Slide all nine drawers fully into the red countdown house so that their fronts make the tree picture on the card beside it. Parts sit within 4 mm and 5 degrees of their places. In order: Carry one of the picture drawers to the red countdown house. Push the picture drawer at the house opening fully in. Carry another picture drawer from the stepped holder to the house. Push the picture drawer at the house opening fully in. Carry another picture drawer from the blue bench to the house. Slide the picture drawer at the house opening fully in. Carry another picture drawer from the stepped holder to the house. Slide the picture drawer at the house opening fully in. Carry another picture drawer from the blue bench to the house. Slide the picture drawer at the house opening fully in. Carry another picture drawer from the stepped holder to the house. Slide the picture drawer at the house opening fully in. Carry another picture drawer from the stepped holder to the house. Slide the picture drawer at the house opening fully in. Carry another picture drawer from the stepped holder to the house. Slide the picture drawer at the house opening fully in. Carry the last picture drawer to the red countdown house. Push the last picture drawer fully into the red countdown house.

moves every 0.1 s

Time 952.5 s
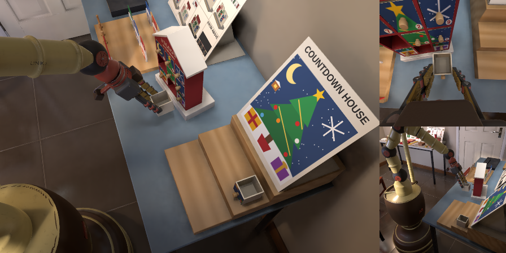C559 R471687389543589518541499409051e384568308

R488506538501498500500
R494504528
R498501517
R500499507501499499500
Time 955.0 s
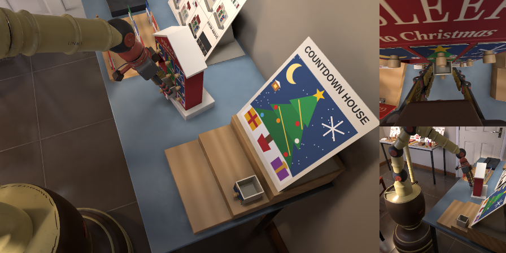C559 R479689406532593520551500414051e397572323

hold
hold
hold
hold
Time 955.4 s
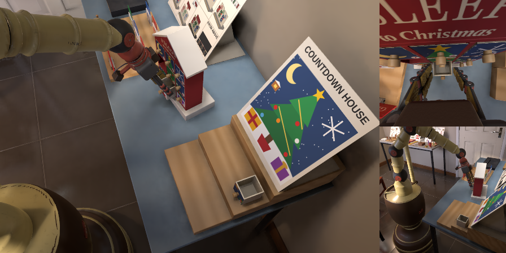C559 R479689406532593520551500414061e397572323

R499499499
R495499496
R489500493
R481501487
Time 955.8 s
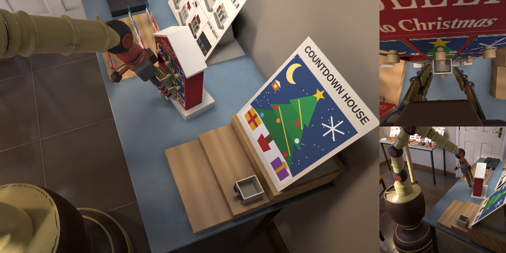C559 R477689405532593520551500414061e395572322

R475504481
R481505476
R492507474
R505507478
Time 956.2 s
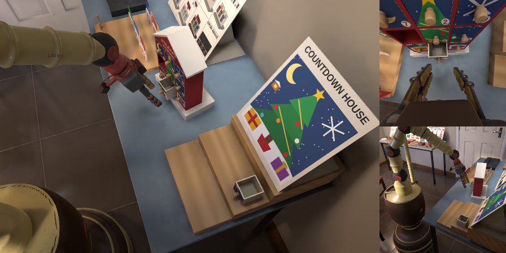C559 R470692396533592520551500414061e390570315

R513505484
R517502495
R518499505
R516497509
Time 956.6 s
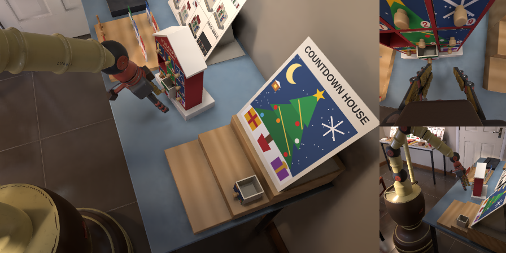C559 R476694393532593520551501414061e394571317

R513497508
R509497505
R506497503
R503498501
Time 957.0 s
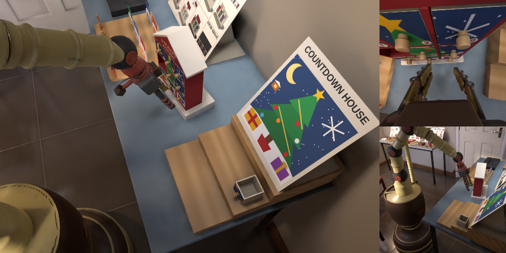C559 R481694396532593520551500414061e397572319

hold
hold
R500497494500501500500
R500496487500502500500
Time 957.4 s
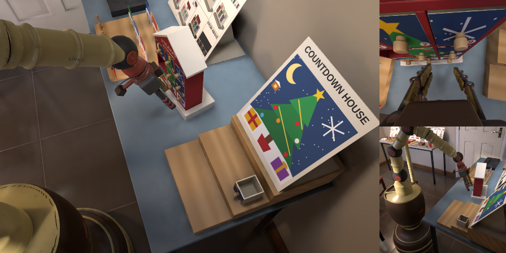C559 R482693395532593519551500414061e397572319

R502494475500503500500
R506491466500504500500
R514489459500504500500
R521488455500504500500
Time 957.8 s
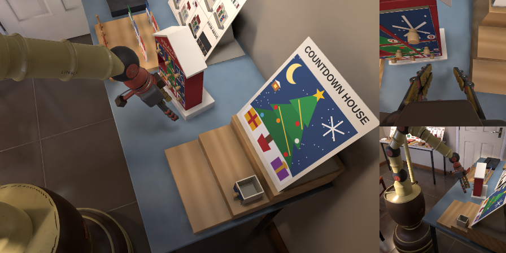C559 R486690381533593518546501411061e394569312

R526488454499504500500
R528487455499503500500
R528487456499503500500
R528487456
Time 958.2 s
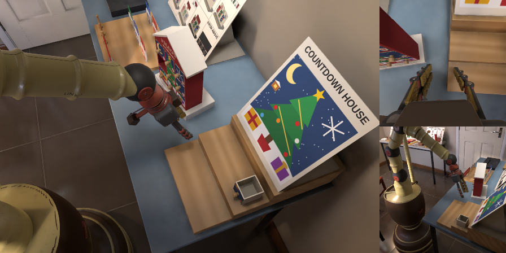C559 R497685362534593516542501409061e395568306

R529487456500502499500
R529487456499502499500
R529487456499502500500
R529487456499502500500
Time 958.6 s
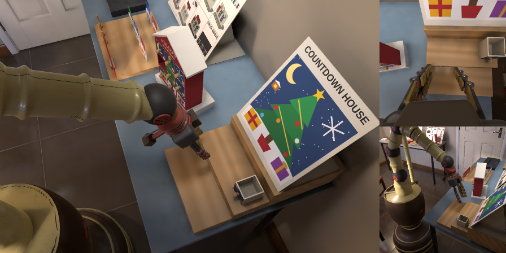C559 R509681343534593516540501409061e398568301

R529488456
R528488456499502499500
R528489456
R528489457500503499500
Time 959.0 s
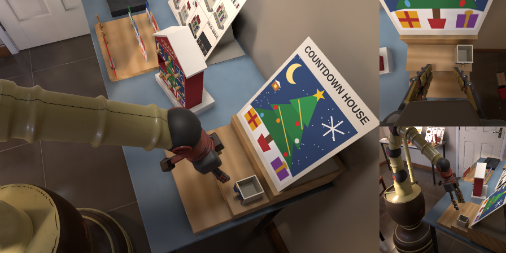C559 R521676325534593515539500408061e403568297

R526491461500503500500
R522492466499503500500
R515496476499503499500
R509497486499503499500
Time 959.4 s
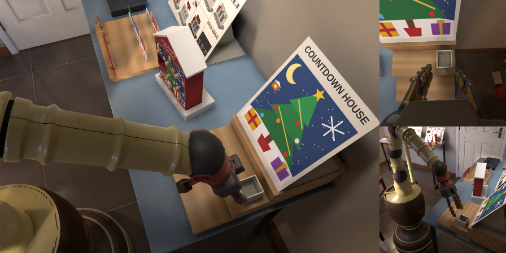C559 R530675312535593513535501406061e408570294

R503498494
hold
R499499500
hold
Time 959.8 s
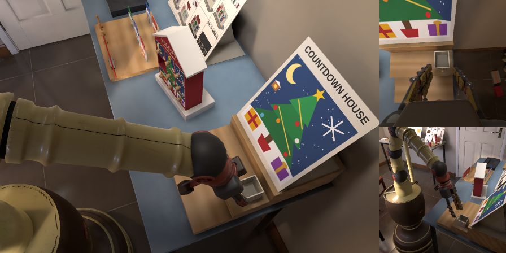C559 R531674312535593512534500406061e409570293

hold
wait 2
R498498501
hold
hold
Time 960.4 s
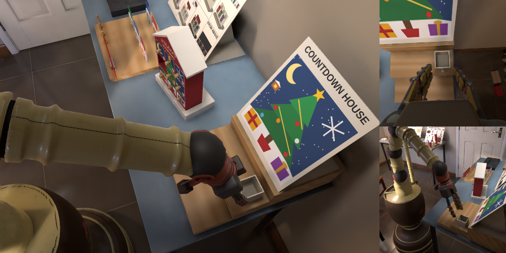C559 R530674312535593512534500406061e409570294

hold
R501502500
R502505501
R504511502
R506515502
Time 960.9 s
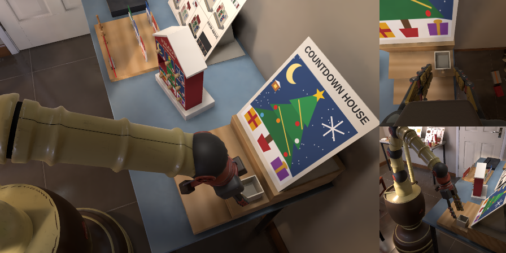C559 R532677312535593512534500406061e411571294

R506518502
R506517502
R504511502
R502506501
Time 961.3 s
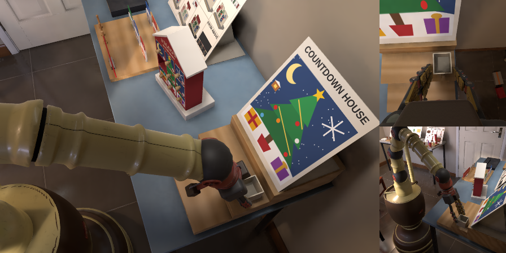C559 R534685313535593512534500406061e416574295

R500502500
hold
hold
R499498500500500500480
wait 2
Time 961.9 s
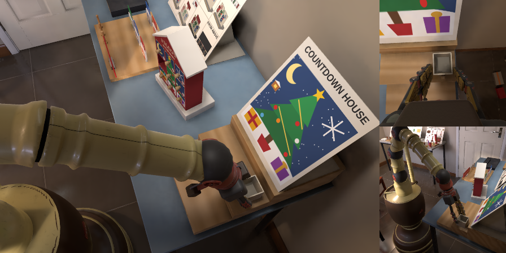C559 R535685314535593512534500406061e416574295

hold
hold
hold
hold
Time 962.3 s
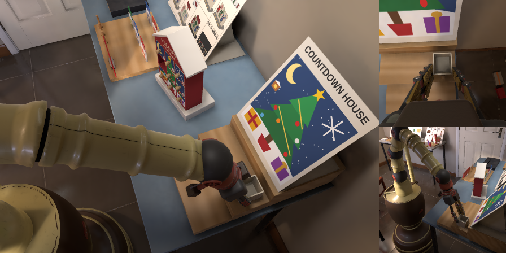C559 R535685314535593512534500406052e416574295

hold
hold
hold
R496495502
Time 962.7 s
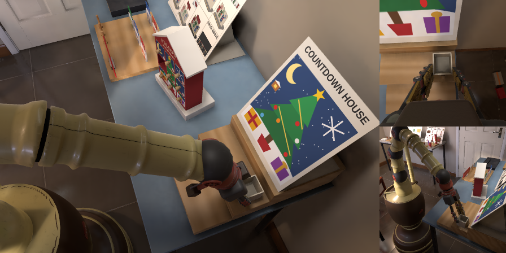C559 R535685314535593512534500406051e416574295

R492492507501499499500
R483488516
R474488524500499499500
R468487532500499499500
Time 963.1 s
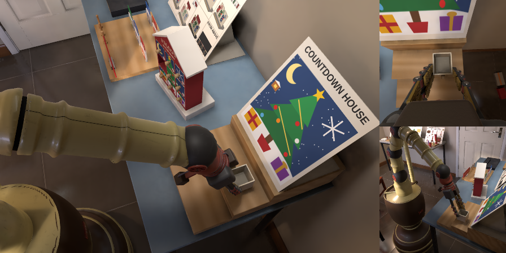C559 R527681322537592513535499406051e410571296

R464490537
R463492539501499500500
R462493539
R462494539501499500500
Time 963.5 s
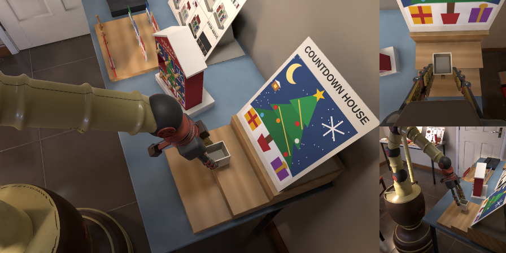C559 R512678338537592514536499407051e398567299

R463495539
R464495539
R464495540
R464496540501499500500
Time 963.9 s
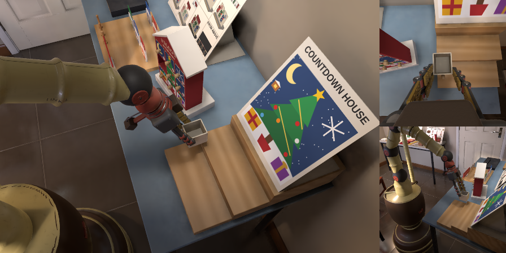C559 R496677356538592514536499407051e389565301

R464496540
R465496540
R465497540
R466498541501499501500
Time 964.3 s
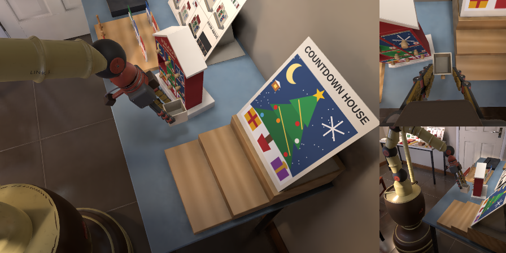C559 R482676374538591514536499407051e384565302

R467497542
R467497542501499500500
R468498543
R471497545501498499500
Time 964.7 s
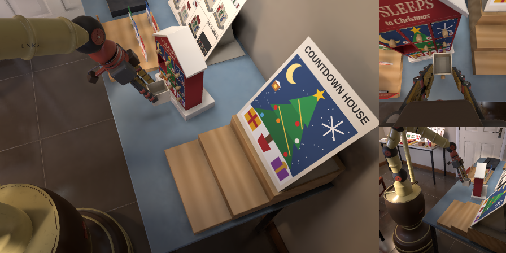C559 R469676392539591515537499407051e383566307

R474496545502498499500
R481496543502497498500
R487496538502497498500
R494497528502497498500
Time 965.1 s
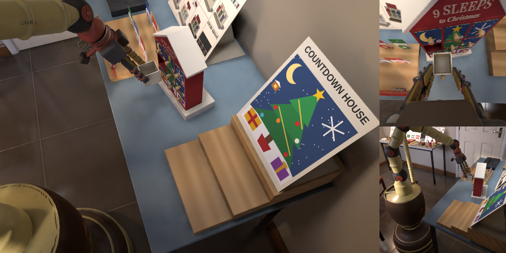C559 R461675410541590517540499409051e384568315

R498496517502497498500
R500497506
R500497501501499499500
hold
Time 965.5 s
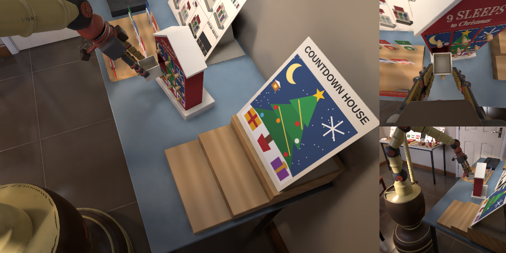C559 R462675413542589519543499410051e384568317

hold
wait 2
R500497498
hold
R500498498
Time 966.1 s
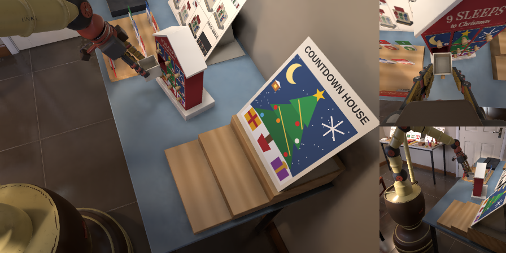C559 R462674413542589519543499410051e384568317

hold
hold
hold
R501498500
R502499502
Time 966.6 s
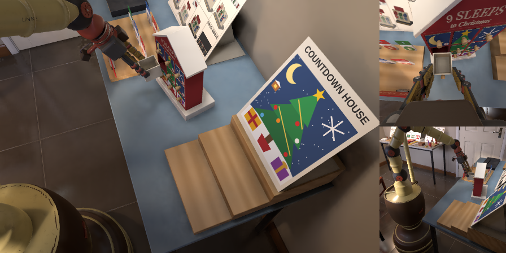C559 R462675413542589519543499410051e384568317

R504500504
R504501505
R504501505
R505500505500499500500
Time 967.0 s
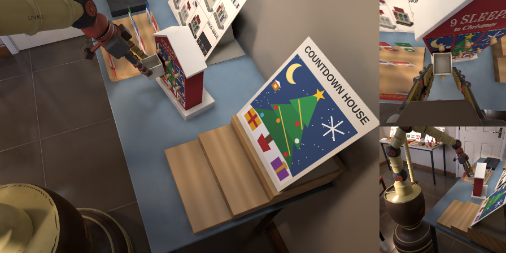C559 R464676416542589519543499410051e386569320

R509497504499496503500
R513495502498493506500
R516495504497493506500
R516495505497494505500
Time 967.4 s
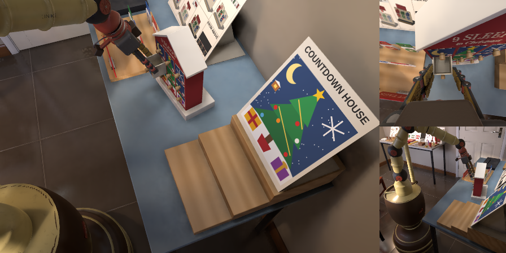C559 R469675418535592520550500413051e391570323

R509497503
hold
hold
R499498498500500500500
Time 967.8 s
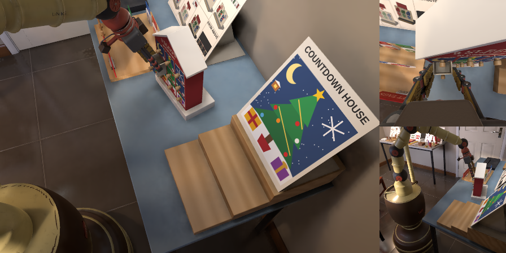C559 R471674419532593519552500415051e393571325

hold
R500498499500500500515
R500498499500500500510
hold
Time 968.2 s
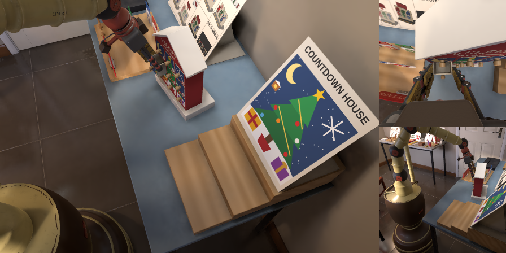C559 R472674419532593519552500415052e393571325

hold
hold
hold
hold
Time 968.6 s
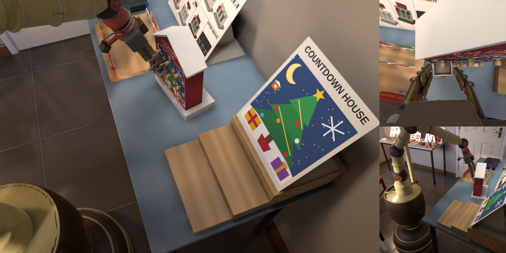C559 R472674419532593519552500415061e393571325

R499498498
R497499497
R493499494
R485501490
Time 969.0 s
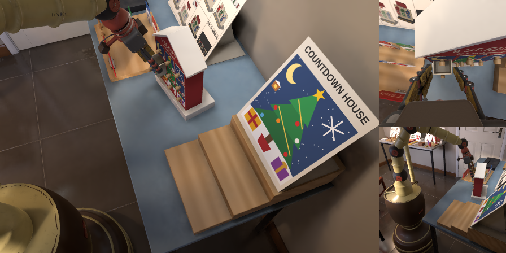C559 R471675418532593519552500415061e392571324

R477502485
R477504479
R486505475
R499507474
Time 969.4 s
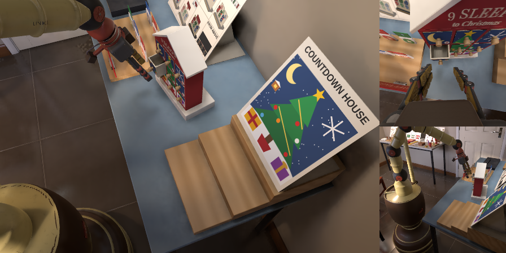C559 R462677410532593519552500415061e387568317

R509506479
R515504489
R518500502
R517498508
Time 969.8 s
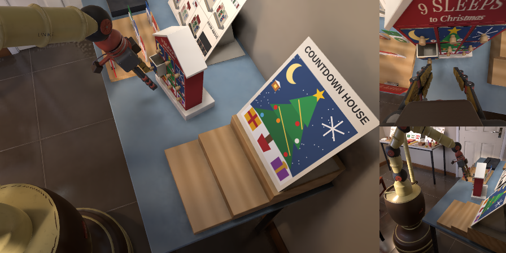C559 R467679405532593519552500415061e389568317

R515498509500501500500
R511497506
R507496504
R504497501
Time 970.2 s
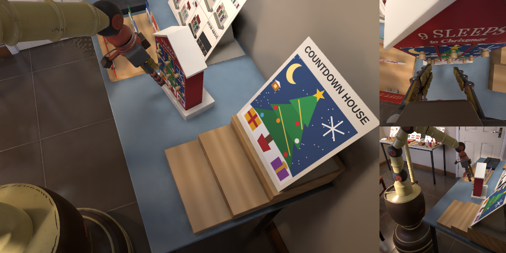C559 R473679409531593519552500414061e392570320

hold
hold
hold
R496497496
R490496492
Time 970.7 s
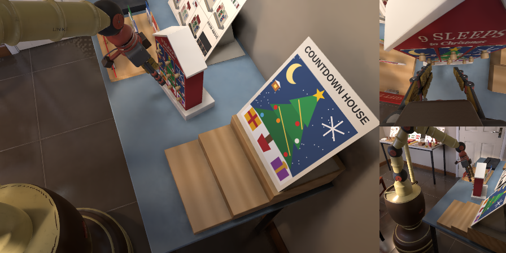C559 R473679409532593519552500414061e392570320

R479492485
R471486479500500500540
R467478474500500500540
R468473471500500501540
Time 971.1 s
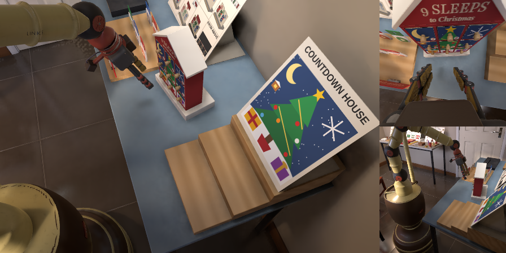C559 R463674401532593519552500414061e383566310

R473470472499500501540
R479471476499500501540
R487478484499500501540
R493485490500500501540
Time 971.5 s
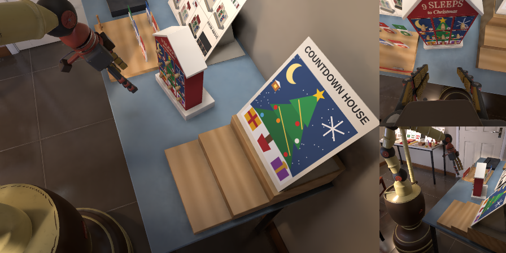C559 R453663392532593519552500415086e374563298

R497492495500500501540
R499496497500500500538
hold
hold
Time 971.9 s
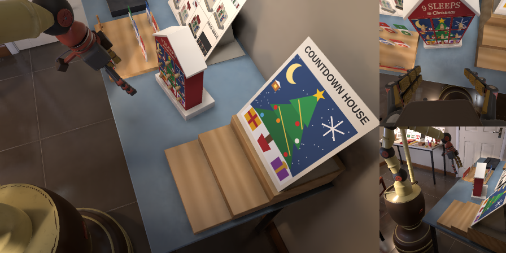C559 R453661391531593519552500415121e373562296

hold
hold
hold
hold
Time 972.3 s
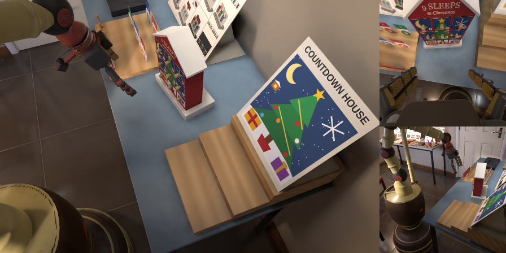C559 R453661391531593519552500415132e373562296

hold
hold
hold
hold
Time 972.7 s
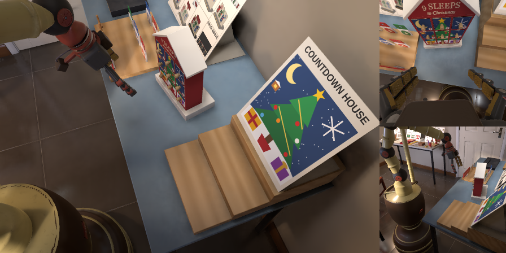C559 R453661391531593519552500415132e373562296

hold
hold
hold
hold
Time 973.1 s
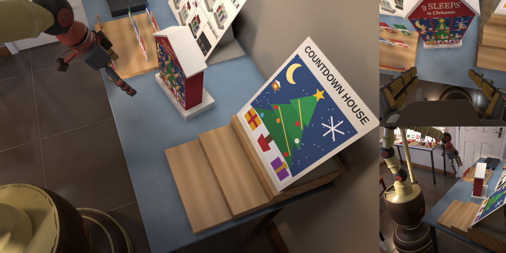C559 R453661391531593519552500415132e373562296

done
